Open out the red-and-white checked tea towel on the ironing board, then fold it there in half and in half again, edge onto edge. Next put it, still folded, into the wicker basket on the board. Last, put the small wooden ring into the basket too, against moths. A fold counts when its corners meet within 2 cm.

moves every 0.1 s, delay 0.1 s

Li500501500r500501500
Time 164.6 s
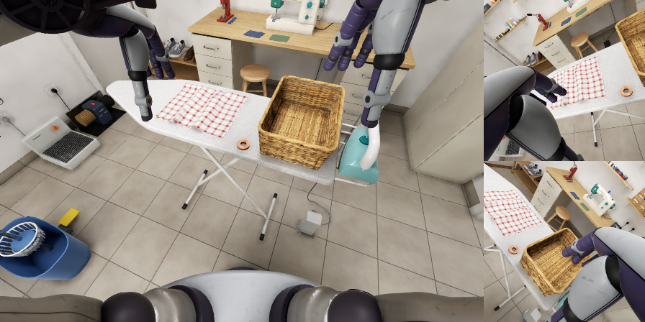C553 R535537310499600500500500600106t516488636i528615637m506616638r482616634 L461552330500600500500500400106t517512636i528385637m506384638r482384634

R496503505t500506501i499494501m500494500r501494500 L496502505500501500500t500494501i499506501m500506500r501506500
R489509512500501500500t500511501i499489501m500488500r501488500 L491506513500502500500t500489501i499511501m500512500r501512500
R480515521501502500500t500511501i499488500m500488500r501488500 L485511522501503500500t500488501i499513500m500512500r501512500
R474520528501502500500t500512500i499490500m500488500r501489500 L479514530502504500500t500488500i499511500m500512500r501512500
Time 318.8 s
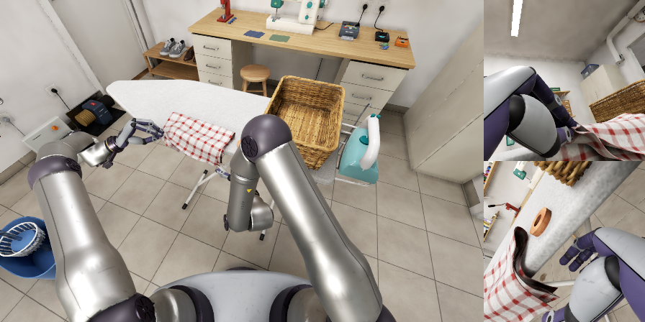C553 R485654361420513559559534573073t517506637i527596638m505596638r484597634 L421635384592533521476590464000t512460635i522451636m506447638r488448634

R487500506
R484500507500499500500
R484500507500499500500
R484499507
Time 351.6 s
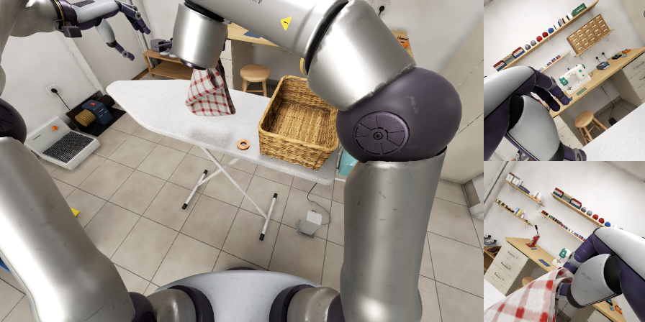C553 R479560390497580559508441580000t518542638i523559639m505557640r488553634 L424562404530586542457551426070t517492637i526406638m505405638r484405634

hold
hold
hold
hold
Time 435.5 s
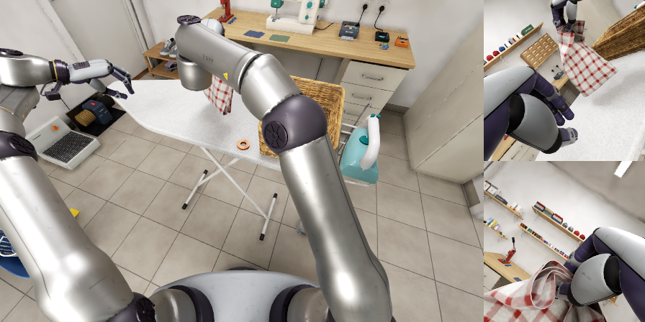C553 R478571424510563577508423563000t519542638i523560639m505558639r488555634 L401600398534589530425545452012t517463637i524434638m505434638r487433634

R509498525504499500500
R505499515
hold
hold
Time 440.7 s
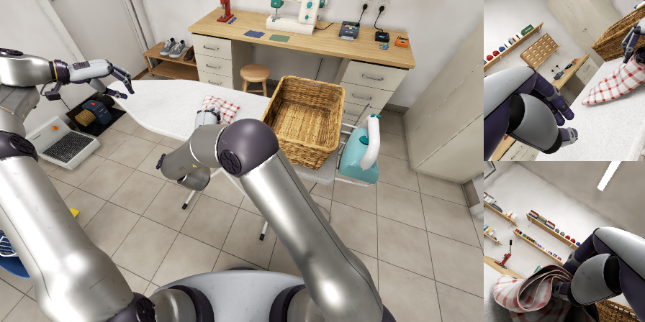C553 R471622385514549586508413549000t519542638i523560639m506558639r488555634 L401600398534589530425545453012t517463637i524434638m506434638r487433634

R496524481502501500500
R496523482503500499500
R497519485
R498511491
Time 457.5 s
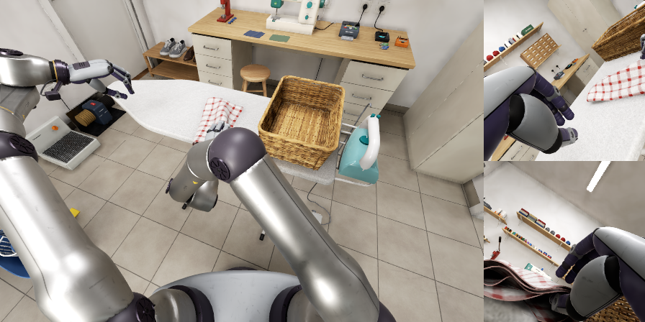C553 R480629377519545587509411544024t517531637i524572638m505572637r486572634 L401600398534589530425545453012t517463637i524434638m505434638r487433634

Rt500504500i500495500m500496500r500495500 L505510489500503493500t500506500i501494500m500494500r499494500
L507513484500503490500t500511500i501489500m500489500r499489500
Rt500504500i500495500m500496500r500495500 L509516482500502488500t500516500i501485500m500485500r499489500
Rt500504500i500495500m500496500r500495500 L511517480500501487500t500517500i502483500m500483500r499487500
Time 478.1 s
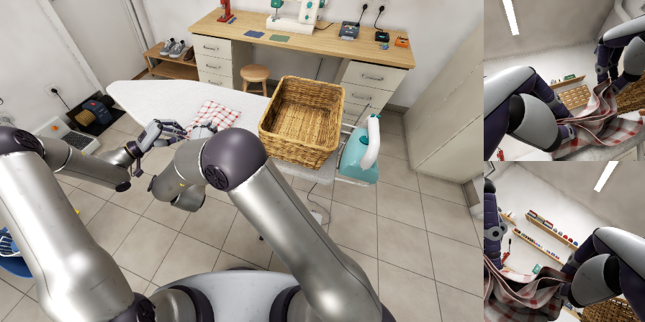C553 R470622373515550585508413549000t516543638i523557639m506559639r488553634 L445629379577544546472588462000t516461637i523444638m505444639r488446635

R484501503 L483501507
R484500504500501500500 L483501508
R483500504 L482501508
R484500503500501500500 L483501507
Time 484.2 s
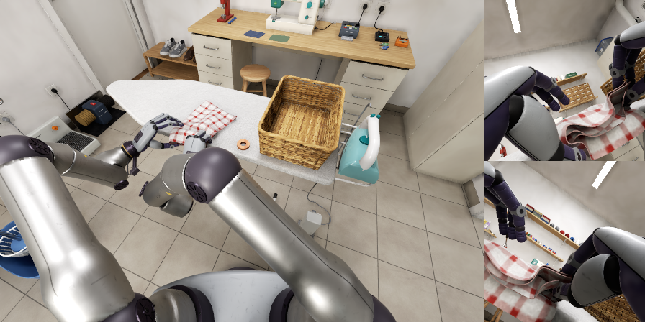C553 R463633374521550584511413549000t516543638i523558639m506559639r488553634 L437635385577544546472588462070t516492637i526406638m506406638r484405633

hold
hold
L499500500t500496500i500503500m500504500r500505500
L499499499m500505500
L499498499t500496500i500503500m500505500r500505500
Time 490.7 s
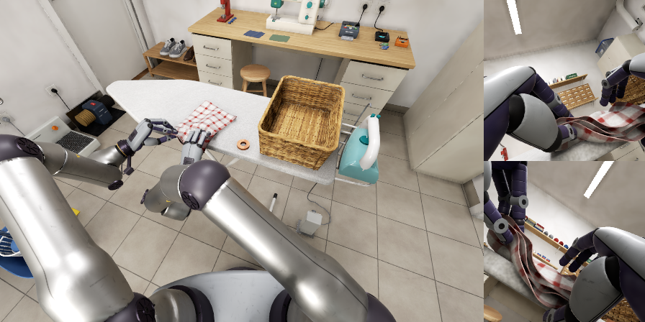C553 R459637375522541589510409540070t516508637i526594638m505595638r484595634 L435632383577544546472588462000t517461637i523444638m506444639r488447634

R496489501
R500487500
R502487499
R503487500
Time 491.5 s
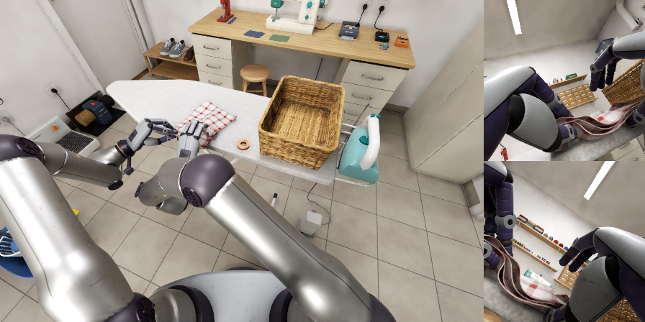C553 R459629376522541589510409540070t517508637i526594638m505595638r484595634 L435632383577544546472588462000t517461637i523444638m505444639r488447634

hold
Rt500501500i500499500m500499500r500499500
Rt500505500i499495500m500495500r500495500
hold
R500501500t500505500i500495500m500495500r500495500
Rt500504500i500495500m500495500r500495500
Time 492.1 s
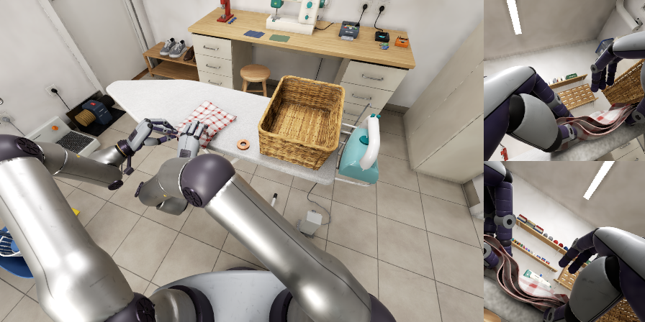C553 R459629376522541589510409540061t517512637i526590638m505590638r485590634 L435632383577544546472588462000t517461637i523444638m505444639r488447634

R500501499t500504500i500495500m500495500r500495500
R500501499t500504500i500495500m500495500r500495500
Rt500504500i500495500m500495500r500495500
R501501500t500504500i500495500m500495500r500495500
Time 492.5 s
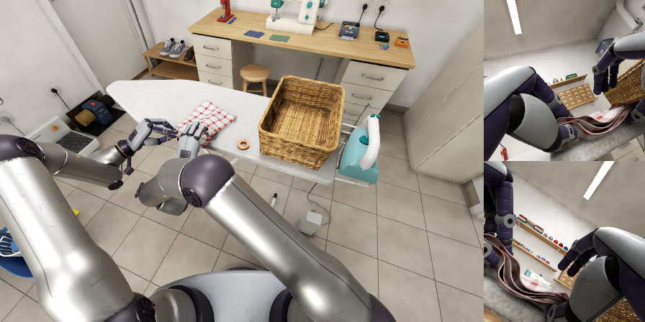C553 R459630375522541589510409540051t517517637i525584638m505584638r485584634 L435632383577544546472588462000t517461637i523444638m505444639r488447634

R501502500t500504500i500495500m500495500r500495500
Rt500504500i500495500m500495500r500495500
R500501499t500505500i500495500m500495500r500495500
R500501499t500505500i500495500m500495500r500495500
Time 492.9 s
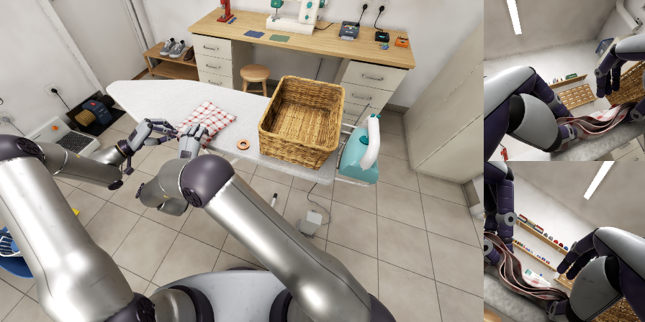C553 R460630375522541589510409540039t517521637i525577638m506578638r486578634 L435632383577544546472588462000t517461637i523444638m505444639r488447634

Rt500505500i500495500m500495500r500495500
R500501500t500505500i500495500m500495500r500496500
R500501500t499505500i500495500m500495500r500496500
R501501499t499505500i500495500m500495500r500496500
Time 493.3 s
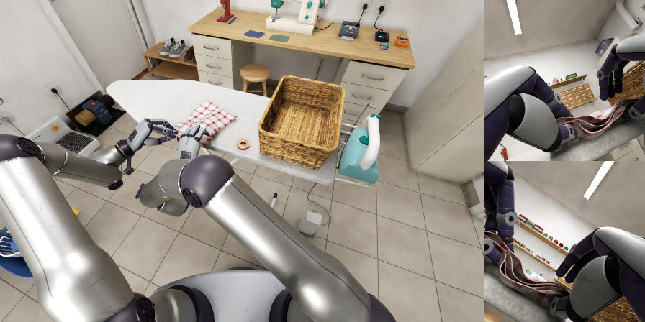C553 R460631375522541589510409540027t517527637i524571638m505571638r486572634 L435632383577544546472588462000t517461637i523444638m506444639r488447634

R501501499t500506500i500495500m500495500r500496500
R500501500t500506500i500495500m500495500r500496500
R500502500t500506500i500495500m500495500r500496500
Rt500506500i500495500m500495500r500496500
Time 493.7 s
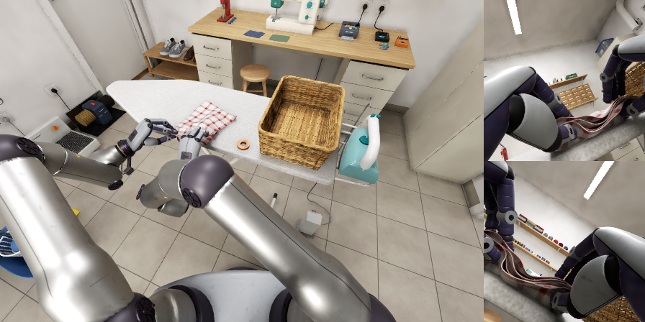C553 R460631375522541589510409540014t517534637i524564638m506565638r487567634 L435632383577544546472588462000t517461637i523444638m506444639r488447634

R500502499t500506500i500495500m500495500r500496500
R500503499t500506500i500495500m500495500r500496500
R499503498t500506500i499495500m500495500r500496500
R499502499t500507499i499494499m500494499r500495500
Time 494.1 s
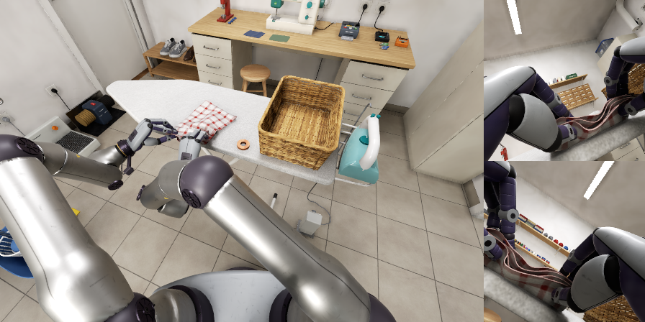C553 R460632375522541589510409540004t517539638i523560639m506559638r487562634 L435632383577544546472588462000t517461637i523444638m506444639r488447634

R500502499t500504499i499492498m500493499r500495500
Rt501513496m500496497r501493500
R500501500t503529489i499484493m500491495
Rt505543479i498476488m500487492
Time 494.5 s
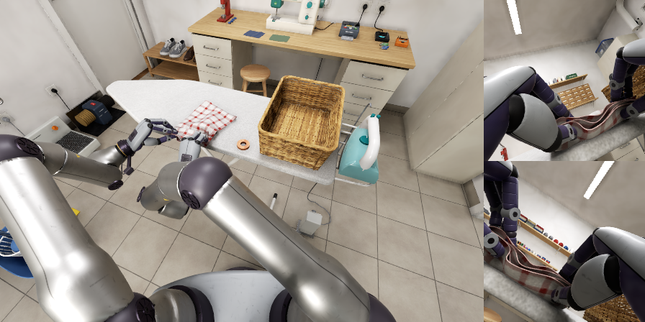C553 R460633374522541589510409540003t517539638i523558639m506558639r488555634 L435632383577544546472588462000t517461637i523444638m506444639r488447634

Rt506546476i498473487m500485492
hold
Rr501492496
hold
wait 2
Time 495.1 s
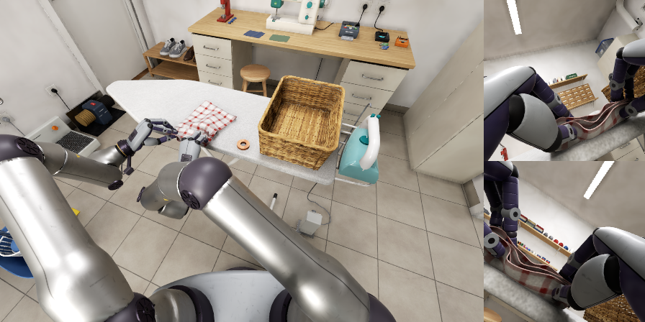C553 R460633374522541589510409540002t517540638i523558639m506558639r488553634 L435632383577544546472588462000t517461637i523444638m506444639r488447634

hold
hold
hold
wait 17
R501488501498499500500 L501489501500499501500
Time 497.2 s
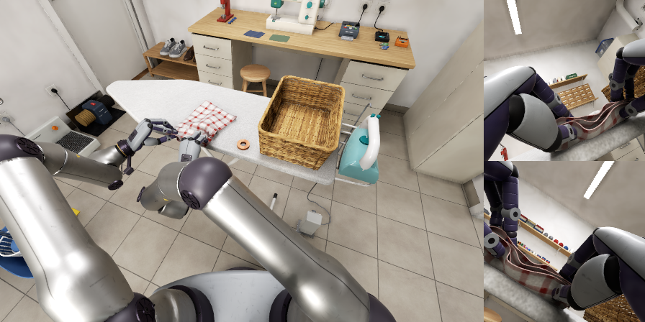C553 R460633374522541589510409540002t517540638i523558639m505558639r488553634 L435632383577544546472588462000t517461637i523444638m506444639r488447634

R503475503495498501500 L502477503499497502500
R505467504494497502500 L504468504499496503500
R505465507493497503500 L504467505499496504500
R508460511493497503500 L507462509498496505500
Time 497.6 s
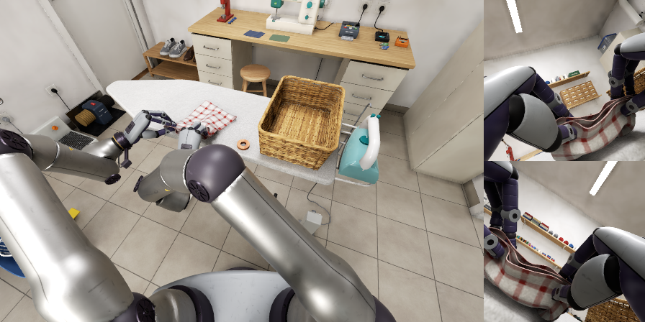C553 R461621376517548586510413547002t517540638i523558639m505558639r488552633 L436620385573548549471586459000t517461637i523444638m505444639r488447634

R511457515493497503500 L509458514498496506500
R513456518494497502500 L512456516498496505500
R513455520495497502500 L512455517498496505500
R514455520496497502500 L513456518497495504500
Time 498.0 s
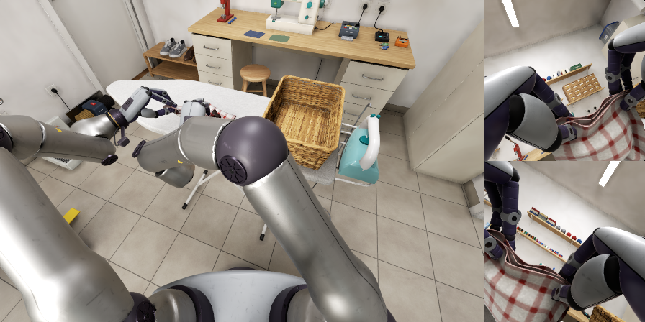C553 R466602383512557582511418556002t517540638i523558639m506558639r488552633 L441602391566555551466582454000t517461637i523444638m506444639r488447634

R514456520497496502500 L512456519497494502500
R515457522498496502500 L513457521498494501500
R514459525498496502500 L513460522499495501500
R514463530499496502500 L513463526500496500500
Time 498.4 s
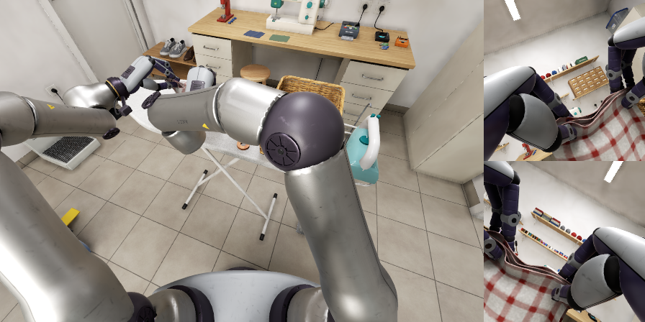C553 R471584393506560580510420560002t517540638i523558639m506558639r488552633 L446584401560559554468580449000t517461637i523444638m505444639r488447634

R515467534500497501500 L513467530501497500500
R515470537501497500500 L513470533501497500500
R515470538502497500500 L513471533501496499500
R513477537502497500500 L512478533502497499500
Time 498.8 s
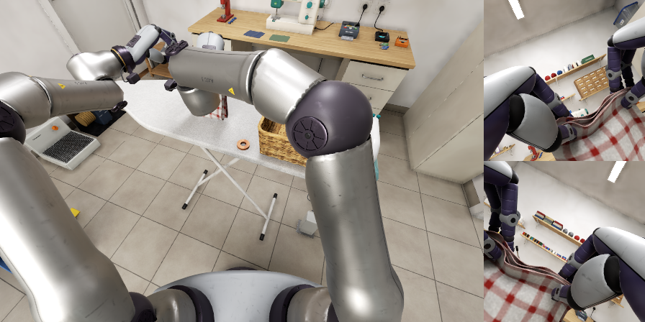C553 R478570408502560580508420560002t517540638i523558639m506558639r488552633 L452570414558559556470580448000t517461637i523444638m505444639r488447634

R511486536502498500500 L510485533502498499500
R510494537503498500500 L509493534502498499500
R510499536 L509498532502498499500
R508501532502499500500 L507500529502498499500
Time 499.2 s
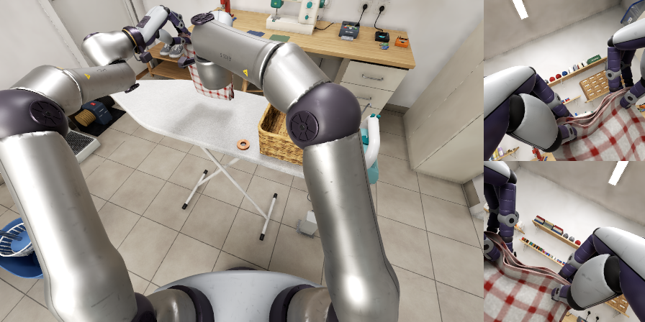C553 R482566424500558582506419558002t517540638i523558639m506558639r488552633 L456566429557557559472581449000t517461637i523444638m506444639r488447634

R506502526503499499500 L505500524503498498500
R503502515 L503500513502499499500
hold
L499499500
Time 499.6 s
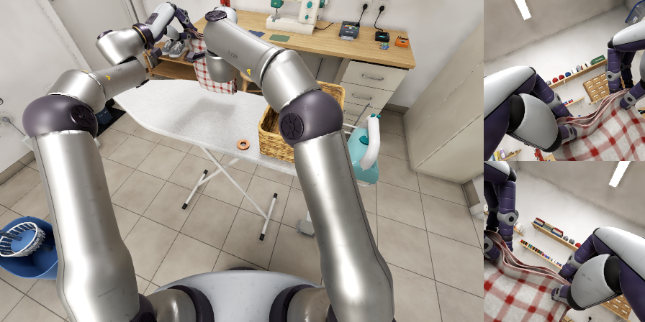C553 R484566431500556583505417556002t517540638i523558639m505558639r488552633 L458566435557555561474583450000t517461637i523444638m506444639r488447634

hold
hold
hold
R500501501 L500501501
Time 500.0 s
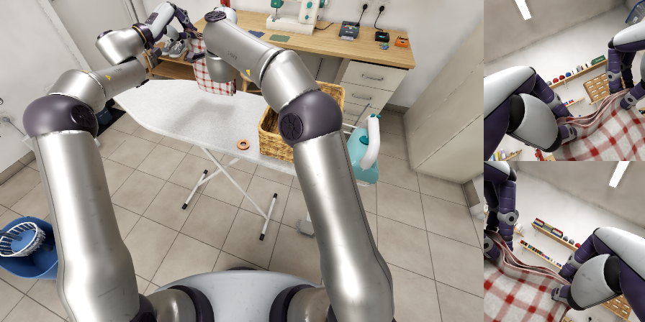C553 R484566431500556583505417556002t517540638i523558639m506558639r488552633 L458566435557555561474583450000t517461637i523444638m505444639r488447634

R501508504499500501500 L501508503499500500500
R501516506498500501500 L501516506498500501500
R500521503497500500500 L500521504497500502500
R499522498497500500500 L499522498497500502500
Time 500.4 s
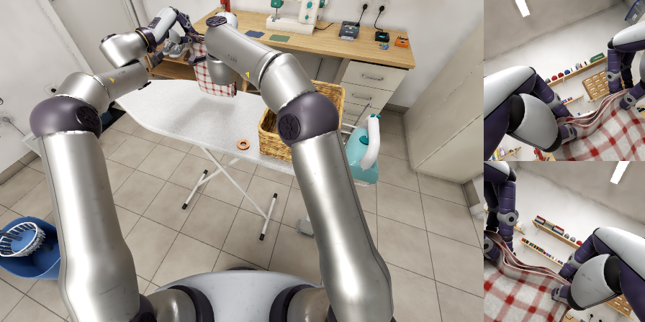C553 R484572432499558582505419558002t517540638i523558639m506558639r488552633 L458572437557557560473581448000t517461637i523444638m505444639r488447634

R499521490497500500500 L499522490497500501500
R498520484497500500500 L498520484498500501500
R497519478497501500500 L497519479498500501500
R496520477 L496520477
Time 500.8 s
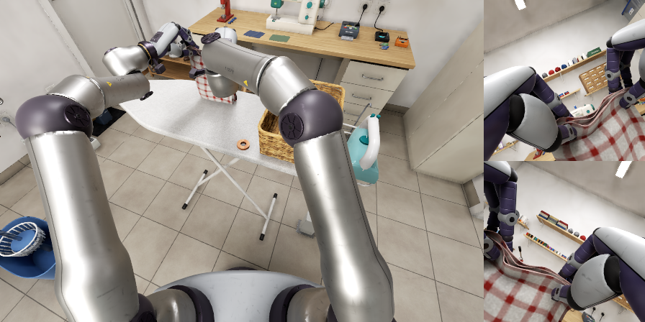C553 R483581426499561579506421561002t517540638i523558639m506558639r488552633 L457581430556560558472579445000t517461637i523444638m506444639r488447634

R496519475 L496519475
R497520475500500500500 L497520474
R496521474 L497520474
R496521474 L496521474501501500500
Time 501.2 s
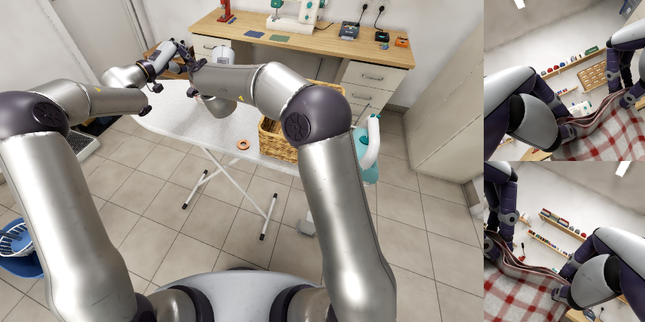C553 R482590415499561579506421561002t517540638i523558639m505557639r488552633 L456590419556560558472579445000t517461637i523444638m506444639r488447634

R496522473501500500500 L495522473
R497523474502500500500 L496523474501500500500
R496524475 L497524476501500500500
R496525476502501499500 L497526477502501499500
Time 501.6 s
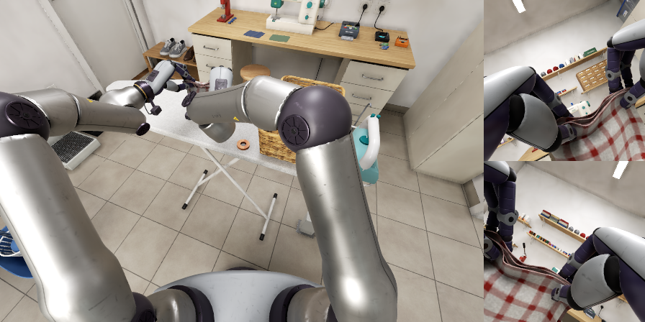C553 R480599404499559581506420559002t517540638i523558639m506558639r488552633 L454599408556558559473580447000t517461637i523444638m506444639r488447634

R497526478502501499500 L497526477502501499500
R496526478502500500500 L497526477502500499500
R497525479503500500500 L497525479502500499500
R497525479503500499500 L497526480502501499500
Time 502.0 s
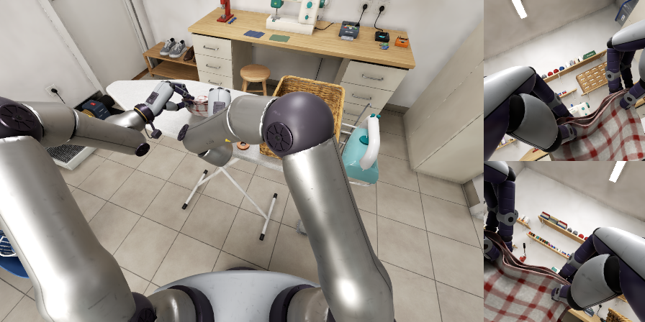C553 R479610394499556583506417556002t517540638i523558639m506558639r488552633 L452610398557554562474583451000t517461637i523444638m506444639r488447634

R497525480503501499500 L497526481502501499500
R497525482503501500500 L497524482502501499500
R497525483503500500500 L497524482503500498500
R497523483503500499500 L498523482503500498500
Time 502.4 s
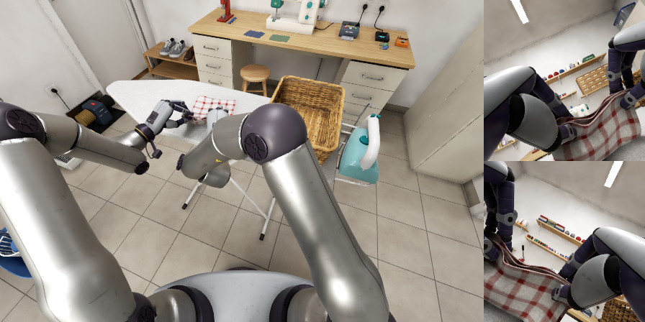C553 R477621386500552586505415552002t517540638i523558639m506558639r488552633 L451621390558551564476585454000t517461637i523444638m506444639r488447634

R498520484502500499500 L498521484
R498518485502500500500 L498518486501500499500
R498515487502500500500 L498515488502500499500
R498514488502500500500 L498514488
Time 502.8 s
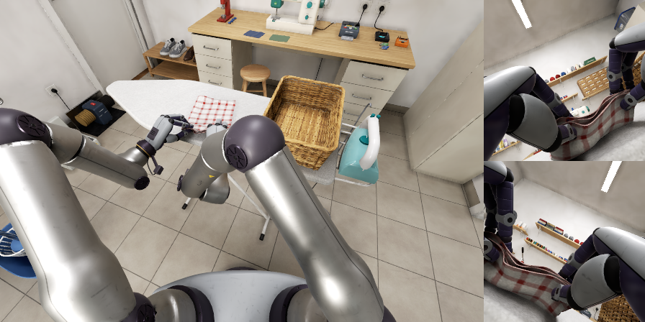C553 R476629380500549587505413549002t517540638i523558639m506558639r488552633 L450629384559548565477587457000t517461637i523444638m506444639r488447634

R498513489 L498513488501501499500
R498512489501500500500 L499512489501501499500
R499508493 L499507494501500499500
L500502498
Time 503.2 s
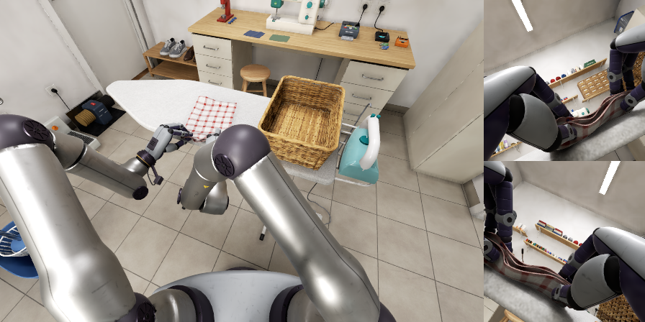C553 R476633375500547588505412547002t517540638i523558639m506558639r488552633 L449633379560546566478588458000t517461637i523444638m506444639r488447634

hold
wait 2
R500499500t504540480i498477489m500489493r500499499 Lt504463483i498523489m500510494r500497501
R500498500t501515493i500498498m500506498r499515502 Lt502487494i500501498m500492499r499486502
R500497500t499483500i502522500m500527501r498527502 Lt500517500i502475501m500474500r497467502
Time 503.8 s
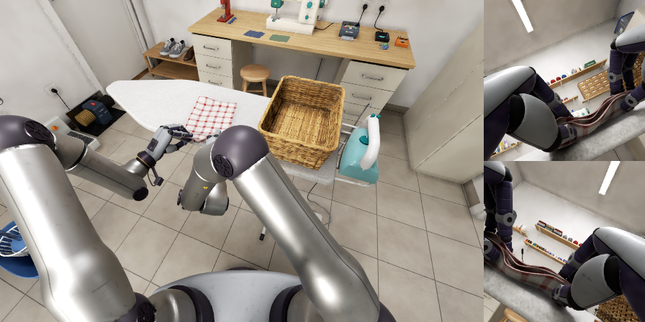C553 R476633375500547588505412547002t517541637i523559639m506560638r488557634 L449633379560546566478588458002t517460637i523442639m506441639r488442635

R500496500t500473500i503529500m500530500r497529500 Lt500530501i503466500m500472500r497466500
R500497499t500469500i502523499m500523499r498518499 L500501500t499532501i503470499m500480499r498480498
R499497497t500484499i501513498r499511499 L500502499t500516500i501486498m500487499r499491498
R499500494t500487499m500502499r499507499 L500502499t500504499i500497499
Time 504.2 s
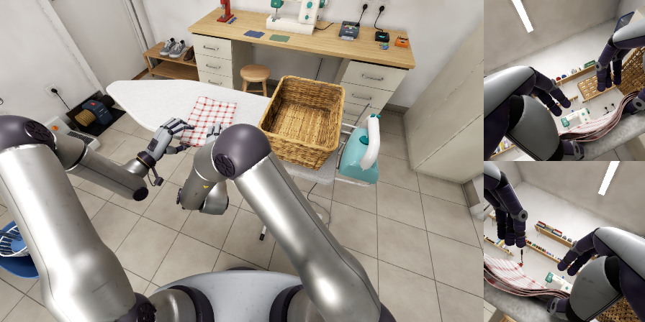C553 R476631375500547588505412547051t517521636i526587638m506590638r485586634 L449633379560546566478588458062t516489637i526408638m506412638r485410634

R499500490t500487500i500502500 L500502499
R498501487t499487500 L500502499
R497502485 L499502499
R497502483t500500501 L499502499
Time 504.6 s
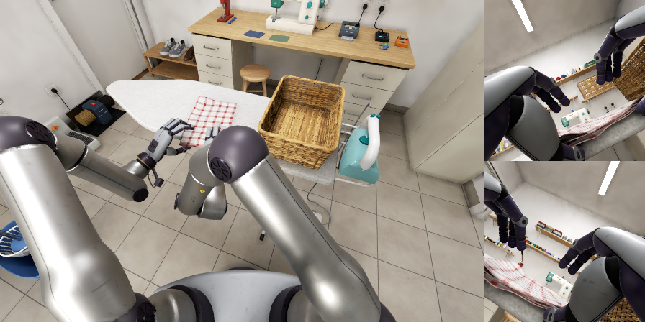C553 R475631370500547588505412547065t516508636i526589638m506590637r485590634 L449634379560546566478588458064t517489637i526409638m505409638r485408634

R498502483t500505501 L500502499
R498504483 L500501499
R499506484t500503500 L500501499
R500506485 L500502498
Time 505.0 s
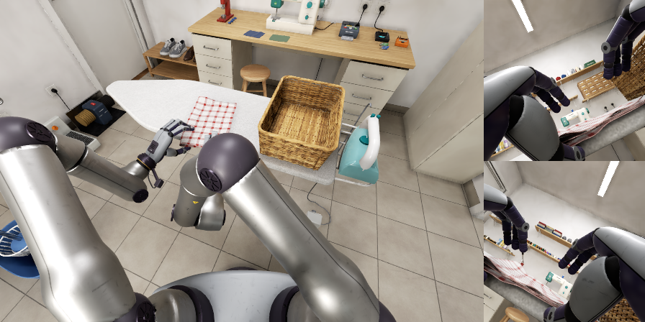C553 R474633362500547588505412547061t516512637i526589638m506590637r485590634 L449635378560546566478588458064t517489637i526409638m505409638r485408634

R500507488 L500502499
R500508491 L499501499
R501507493 L499501499
R501506495 L500502499
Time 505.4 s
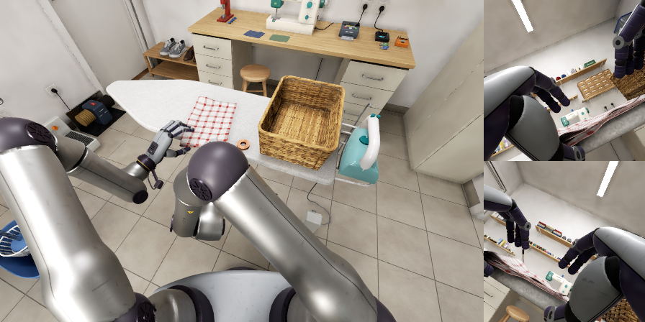C553 R474635358500547588505412547060t517513637i526589638m506590637r485590634 L449636378560546566478588458064t517489637i526409638m505409638r485408634

R500505497 L500502499
R500504499 L500502499
hold
hold
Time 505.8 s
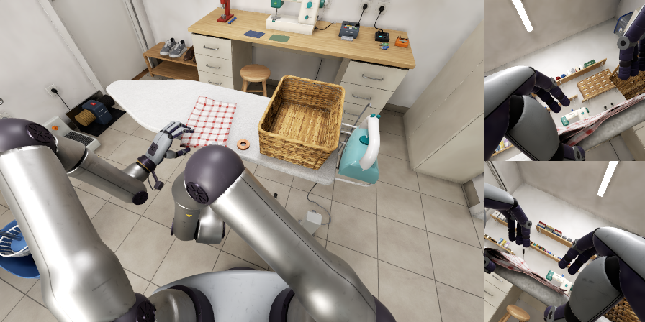C553 R474637357500547588505412547060t517513637i526589638m506590637r485590634 L449636377560546566478588458064t517489637i526409638m505409638r485408634

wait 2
R502500501501501499500t500495500i500505500m500505500r500505500 L500501500t500505500i500495500m500495500r500495500
R504500502501503499500 L500502500
R505501502501504499500 L500503500m500496500
R504501502501503499500
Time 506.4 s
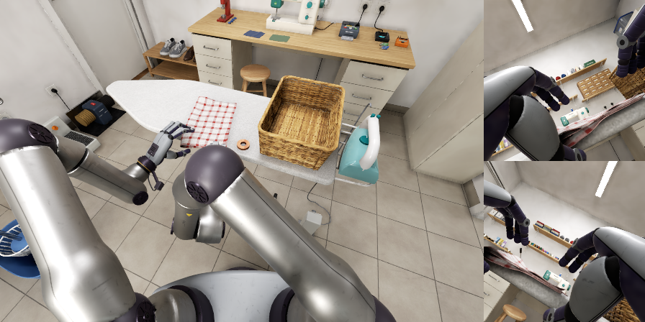C553 R476637358503546589505411546069t516509637i526594638m505594637r484595634 L449637377560546566478588458073t517493637i527404638m505404638r484403634

R504501503501503499500 L500502500
R504500503501503500500 L500502501
R504500502501503500500 L500503501
R505500502501503499500
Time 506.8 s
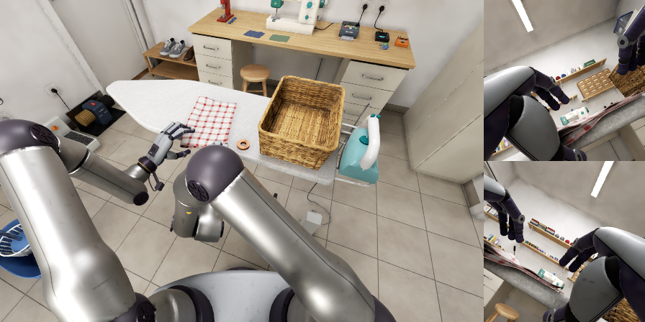C553 R478637359508545589507411544069t516508637i526594638m505595637r484595634 L449638378560546566478588458073t517493637i527404638m505404638r484403634

R504501503501503499500 L501501500
R504501503501503499500 L501501501
R504500502501504499500 L500501502
R505500502501504500500 L500500503
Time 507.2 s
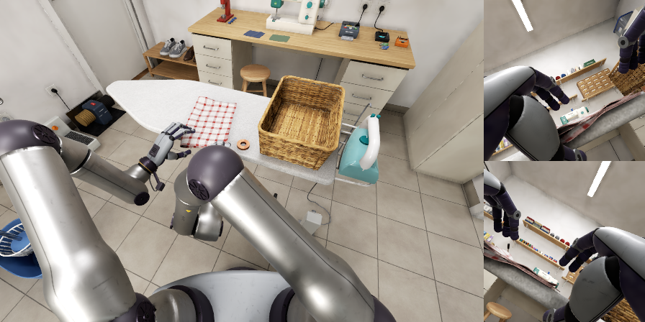C553 R480637360513543589507410543069t516508637i526594638m506595637r484595634 L449639378560546566478588458073t517493637i527404638m506404638r484403634

R505501503501503500500 L501500503
R504501503501503499500 L501500503
R504500502501503499500 L500500502
R504500502501503499500 L500500502
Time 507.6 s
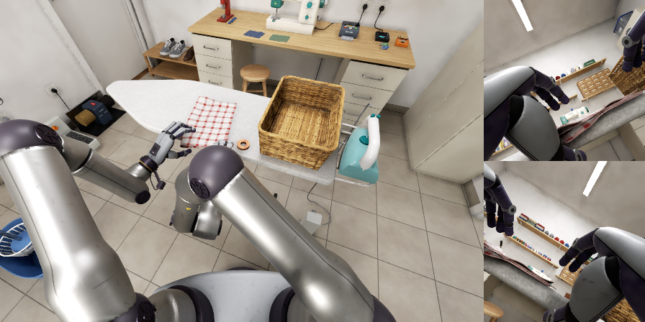C553 R482638361517542589509409541069t516508637i526594638m506595637r484595634 L449639379560546566478588458073t517493637i527404638m506404638r484403634

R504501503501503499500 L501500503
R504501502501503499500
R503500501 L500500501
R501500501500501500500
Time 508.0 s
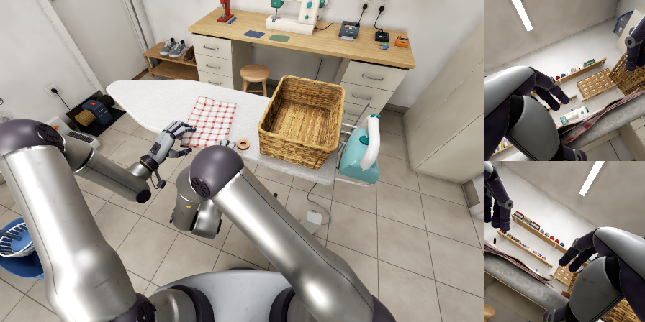C553 R484638362521540589509409539069t516508637i526594638m506595637r484595634 L450638380560546566478588458073t517493637i527404638m506404638r484403634

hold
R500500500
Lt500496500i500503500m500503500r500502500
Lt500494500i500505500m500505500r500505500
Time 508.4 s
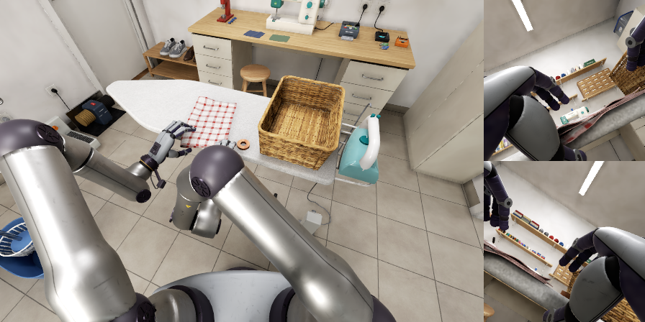C553 R484638362522541589509409540069t516508637i526594638m506595637r484595634 L450638380560546566478588458072t517493637i527404638m506404638r484403634

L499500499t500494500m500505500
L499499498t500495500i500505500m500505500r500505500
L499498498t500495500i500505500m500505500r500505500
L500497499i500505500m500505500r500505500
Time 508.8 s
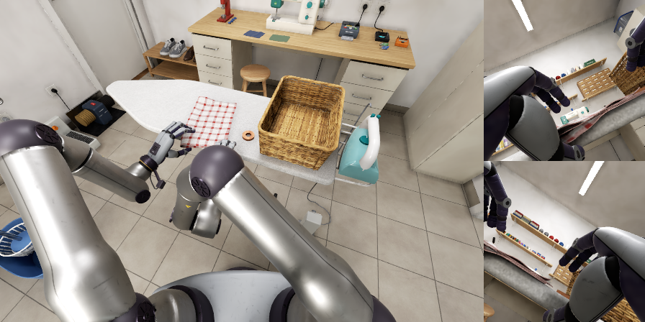C553 R484638362522541589509409540069t516508637i526594638m505595637r484595634 L449638379560546566478588458058t517486637i526411638m505411638r485410634

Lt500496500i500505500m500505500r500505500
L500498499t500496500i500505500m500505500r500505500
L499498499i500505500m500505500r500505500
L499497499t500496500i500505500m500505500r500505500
